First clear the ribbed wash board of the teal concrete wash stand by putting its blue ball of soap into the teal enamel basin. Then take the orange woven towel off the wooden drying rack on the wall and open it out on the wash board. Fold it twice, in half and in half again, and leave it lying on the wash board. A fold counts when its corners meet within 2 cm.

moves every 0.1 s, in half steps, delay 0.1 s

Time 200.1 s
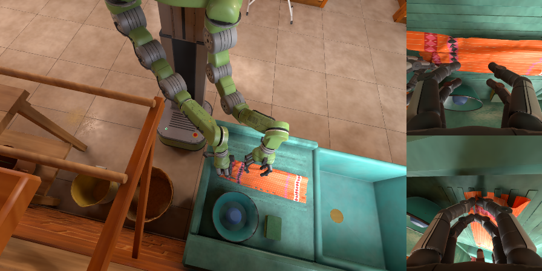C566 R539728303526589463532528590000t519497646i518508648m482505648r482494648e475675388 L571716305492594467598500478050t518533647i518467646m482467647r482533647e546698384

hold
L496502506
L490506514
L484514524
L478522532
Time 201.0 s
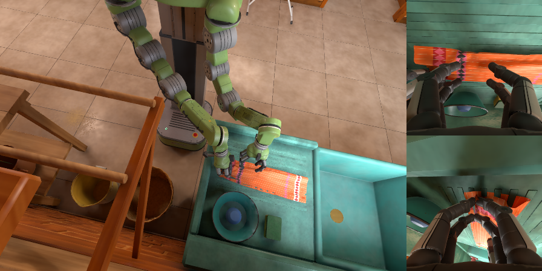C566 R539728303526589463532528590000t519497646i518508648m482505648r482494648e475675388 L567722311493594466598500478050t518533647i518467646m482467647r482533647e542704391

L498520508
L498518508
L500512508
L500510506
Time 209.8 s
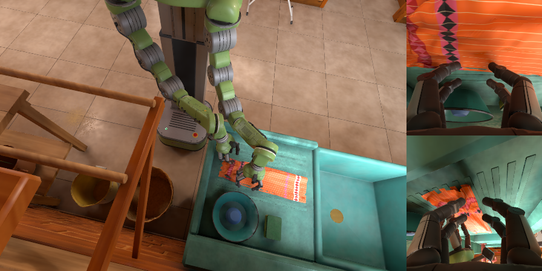C566 R546723322543587474551500586030t519477646i518523647m482523646r482477646e471689396 L563729291492594467598500478050t518533647i518467646m482467647r482533647e543700378

R478498442500522500500
R480502448500520500500
R484502462498514500500
R492500482498508500500
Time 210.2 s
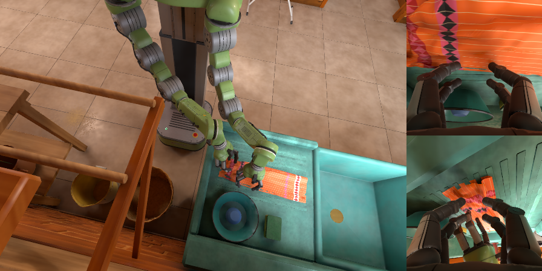C566 R542722312539587470562500579030t519477646i518523647m482523646r482477646e472683391 L563729291492594467598500478050t518533647i518467646m482467647r482533647e543700378

hold
hold
hold
R496502500
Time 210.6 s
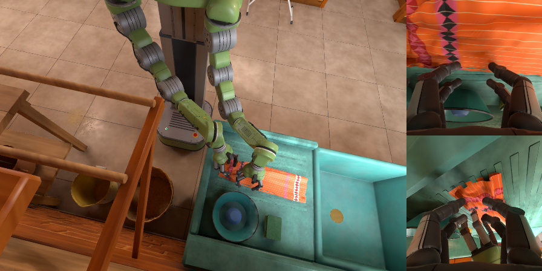C566 R541722309538587468565500576030t519477646i518523647m482523646r482477646e472682390 L563729291492594467598500478050t518533647i518467646m482467647r482533647e543700378

R496508496
R494514492
R494518490
R494516490
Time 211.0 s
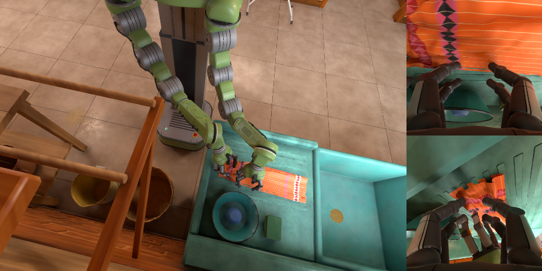C566 R541724308538587468565500576030t519477646i518523647m482523646r482477646e471681389 L563729291492594467598500478050t518533647i518467646m482467647r482533647e543700378

R494514490
R496510490
R496506490
R496504494
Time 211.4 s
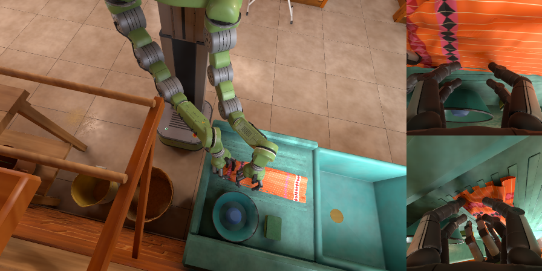C566 R540727305538587468565500576030t519477646i518523647m482523646r482477646e471680388 L563729291492594467598500478050t518533647i518467646m482467647r482533647e543700378

R496500496
hold
hold
R498496502
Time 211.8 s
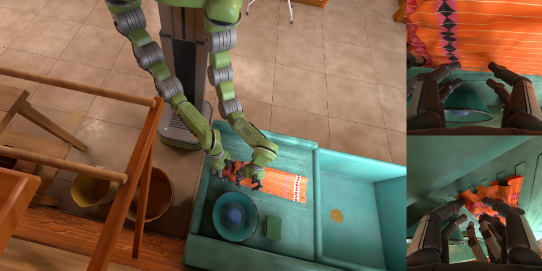C566 R540728303538587468565500576030t519477646i518523647m482523646r482477646e471678387 L563729291492594467598500478050t518533647i518467646m482467647r482533647e543700378

R498490502
R500480504
R502470506
R506462508
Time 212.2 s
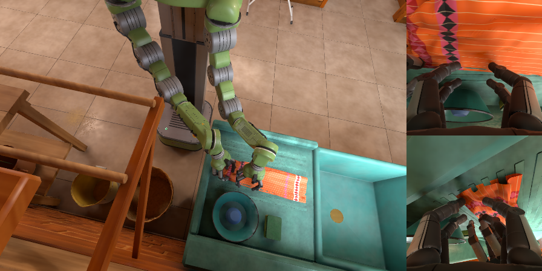C566 R540726303538587468565500576030t519477646i518523647m482523646r482477646e471678387 L563729291492594467598500478050t518533647i518467646m482467647r482533647e543700378

R508460508
R508468508
R506476506
R502486504
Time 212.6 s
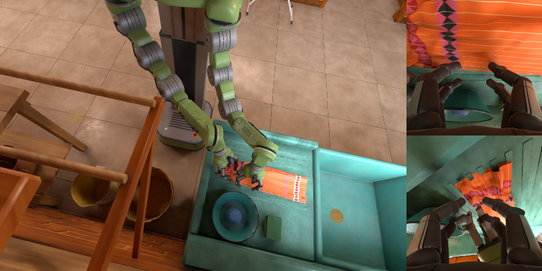C566 R542719304538587467565500576030t519477646i518523647m482523646r482477646e473676387 L563729291492594467598500478050t518533647i518467646m482467647r482533647e543700378

hold
hold
hold
Ri500499500r500501500 L500490502t500495500i500505500m500505500r500495500
Rt500504499i500494498m500494498r500506498 L504482502
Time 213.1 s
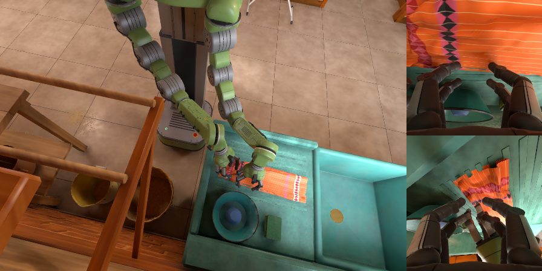C566 R542718304538587468565500576030t519477646i518523647m482523646r482477646e473675387 L563729291492594467598500478050t518533647i518467646m482467647r482533647e543700378

Rt500502500i500498500m500499500r500502500 L512470500500500498500t500498500i500503500
Ri500497500m500498500r500503500 L522464498500500496500t500493498i500510498m500510498r500490498
R494502500498500502500t500505499i500492498m500493498r500508498 L544466492498498494500t500499500i500501500m500501500r500499500
R490506496496498504500t500501500i500499500m500500501r500501500 L566472488498498490500
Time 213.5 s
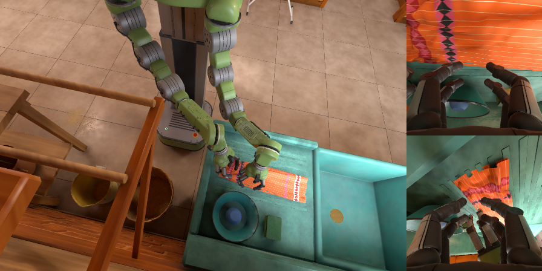C566 R542718304538587468565500576024t519479646i518520646m482521646r482480646e473675387 L566724290494594467598499478039t518528646i518473646m482473646r482527646e544698376

R486512492496498508500t500504499i500494499m500494499r500505499 L586482485498498486500
R484514488494498512500t500498501i500505502m500503502r500495502 L598488481496496482500
R484516488492496512500 L602492481494496480500
R484516490492496512500i500505501 L602492481494496480500
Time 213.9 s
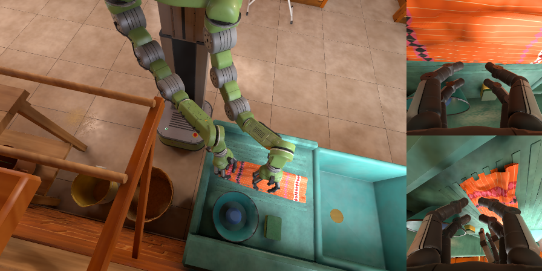C566 R540720302533588466563506577017t519482646i518515646m482516646r482484645e473674386 L583720286502594465598490480039t518528647i518473646m482473647r482528647e551692372

R488516494494498508500 L604492481496496480500
R492516498 L602490479496496480500
R494518502498500502500 L598490481494496480500
R496516502 L590492483494496482500
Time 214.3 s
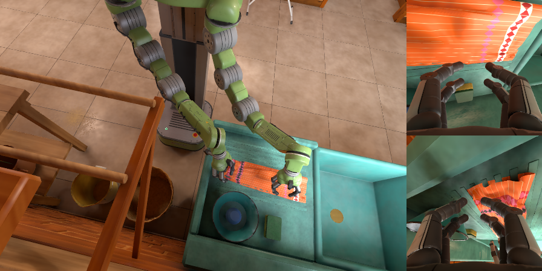C566 R538724300529588463561513578024t519480646i518520647m482520647r482480647e473673386 L605719281515592463596477483039t518528647i518472646m482472647r482528647e558685368

R498514504 L568494490496498486500
R498508504 L544494494496498490500
R498502504 L520496498
hold
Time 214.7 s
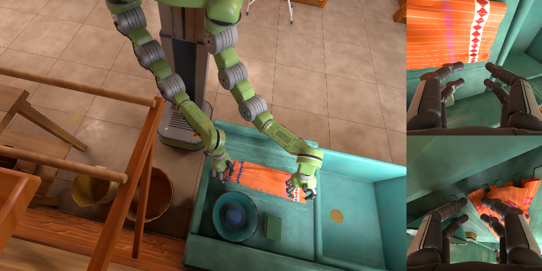C566 R538728300528588462561513578024t519480646i518520647m482520647r482480647e473674386 L621718278524589461594468485039t518528647i518472646m482472647r482528647e564680366

hold
hold
hold
hold
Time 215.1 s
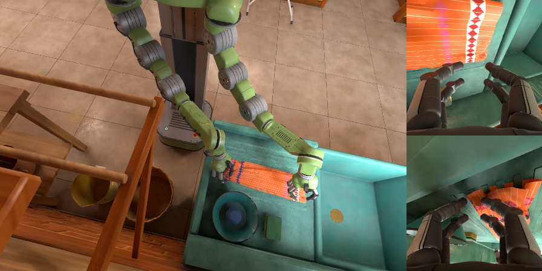C566 R538728300528588462561513578024t519480646i518520647m482520647r482480647e474674386 L622718278525588460593467486039t518528647i518472646m482472647r482528647e564679366

hold
R496496506
hold
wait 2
Rt500505500i500495500m500494500r500506500 L500498502504506496500t500495500i500504500m500505500r500495500
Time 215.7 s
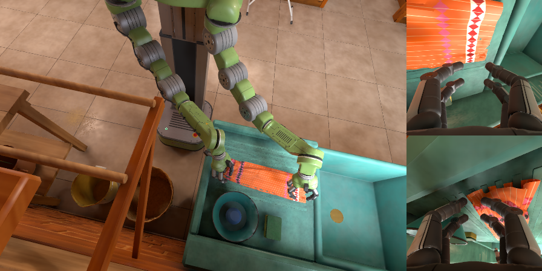C566 R537727300528588462561513578024t519480646i518520647m482520647r482480647e473674386 L622718278525588460593467486039t518528647i518472646m482472647r482528647e564680366

L502498502508514490500
Rt500505500i500495500m500494500r500506500 L504498500514524484500t500495500i500504500m500505500r500495500
Rt500505500i500495500m500494500r500506500 L506500498520532478500t500496500i500504500m500504500r500495500
Rt500505500i500495500m500494500r500506500 L508500498524538474500t500499500i500502500r500498500
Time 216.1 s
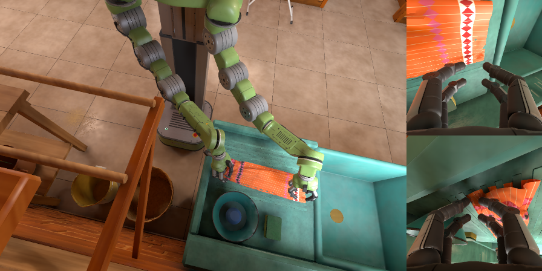C566 R537728300528588462561513578013t519486647i518515647m482514647r482486647e473674386 L623719277528589464588461472030t518522647i518476646m482477647r482523647e564678365

Rt500505500i500495500m500494500r500506500 L508500498526542472500t500495499i500507499m500508498r500492498
Rt500505500i500495500m500494500r500506500 L508500498526542470500t500499500i500501500m500501500r500499500
Rt500505500i500495500m500494500r500506500 L508500498524542470500t500495498i500506498m500506498r500493498
Rt500505500i500495500m500494499r500506499 L508500500524542472500t500501501i500499501m500498501r500502501
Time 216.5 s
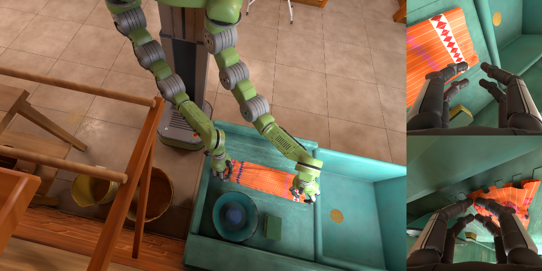C566 R537728300528588462561513578001t519492647i518509647m482507647r482493647e473674386 L625719276536588470565453440022t518519646i518481646m482482646r482518646e563673362

Rt500505500i500494500m500493499r500507499 L508500500526542472500t500502501i500499501
Rt500506500i500493500 L508500500526542470500
Rt500503499i500495498m500495498r500505498 L508500498524542470500t500501500
Rt500509495i500488494m500487494r500513494 L508502500524542472500m500499500
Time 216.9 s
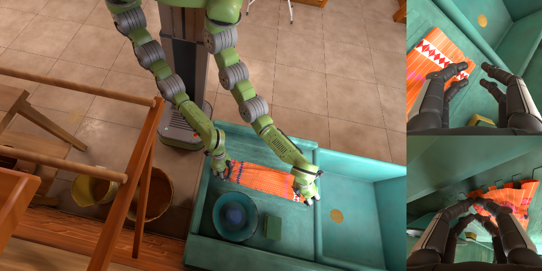C566 R537728300528588462561513578000t519493649i518508649m482506649r482494649e473674386 L628720276546585474533456416023t518520647i518480647m482481647r482519647e561672360

Rt500514493i500481491m500481491r500519491 L508502500526542472500
Rt500517492i500477488m500477488r500523488 L510502500526542470500
Ri500477489 L510502500524542470500
L508500500524542472500
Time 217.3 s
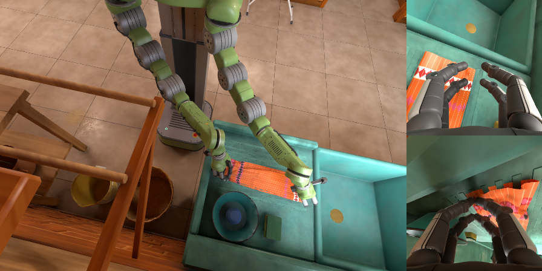C566 R537728300528588462561513578000t519494648i518508648m482505648r482495648e473674386 L630721275555579473497470405023t518520647i518480647m482480647r482519647e560674360

L508500500524540472500
L508500500524540472500
L508502500522536474500
L506500502516528480500
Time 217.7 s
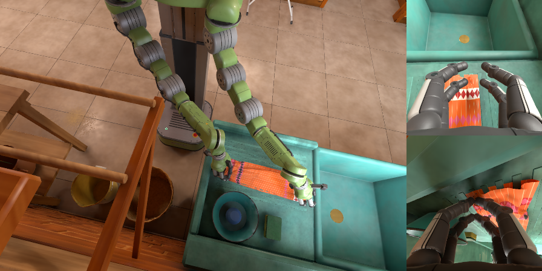C566 R537728300528588462561513578000t519494648i518508648m482505648r482495648e473674386 L633721274562573470465491407023t518520647i518480647m482480647r482519647e558678362

L502500502510518486500
L500498502504510494500
L498498504502504498500
hold
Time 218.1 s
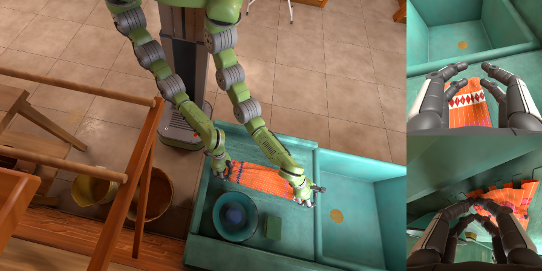C566 R537728300528588462561513578000t519494648i518508648m482505648r482495648e473674386 L634722273564570467454500411023t518520647i518480647m482480647r482519647e557680363

hold
L498496502
hold
L500498508
L502502516
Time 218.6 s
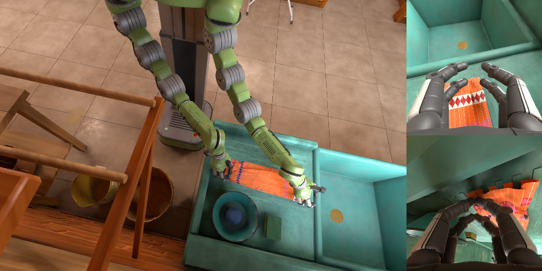C566 R537728300528588462561513578000t519494648i518508648m482505648r482495648e473674386 L634722274564570467454500411023t518520647i518480647m482480647r482519647e557680363

L506506524
R498496502 L510510534
R496496500 L512514536
R496496500 L510516528
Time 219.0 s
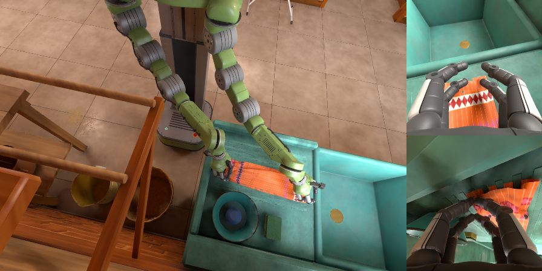C566 R537727300528588462561513578000t519494648i518508648m482505648r482495648e473674386 L636724279564570467454500411023t518520647i518480647m482480647r482519647e558684366

R496496500 L506512514
R494496498 L500512504
R494498494 L498508496
R494498492 L496502492
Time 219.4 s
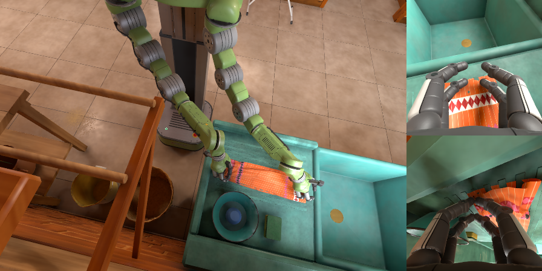C566 R537727299528588462561513578000t519494648i518508648m482505648r482495648e473673385 L637727281564570467454500411023t518520647i518480647m482480647r482519647e558687369

R492498492 L496498490
R492498492 L496498490
R492498494 L498496490
R494496496 L498498494
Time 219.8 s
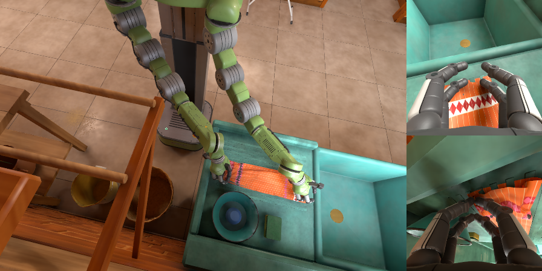C566 R536727296529588462561513578000t519494648i518508648m482505648r482495648e473669383 L637728278564570467454500411023t518520647i518480647m482480647r482519647e558685367

R494498498 L496496498
R496496502500500500500
hold
hold
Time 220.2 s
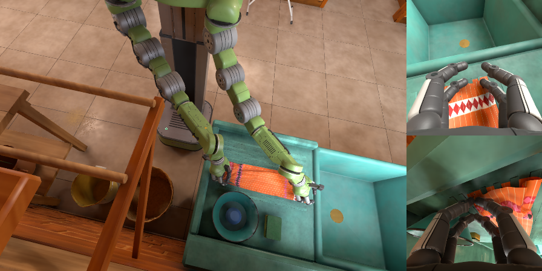C566 R536728295528588463561513578000t519494648i518508648m482505648r482495648e474666382 L636728277564570467454500411023t518520647i518480647m482480647r482519647e558684365

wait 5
L498490504t500505500i500494500m500495500r500506500
L498482504t500508500i500492500m500492500r500509500
L494470504498498502500i500493500
L488464506498494504500r500504500
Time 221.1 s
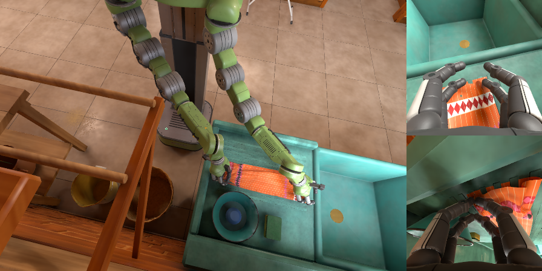C566 R536728295528588463561513578000t519494648i518508648m482505648r482495648e474666382 L636725277564570467454500411035t518526647i518475647m482475647r482526647e558684366

L474468512494486512500
L460476520492476518500
L448482526488466526500
L440488528486460532500
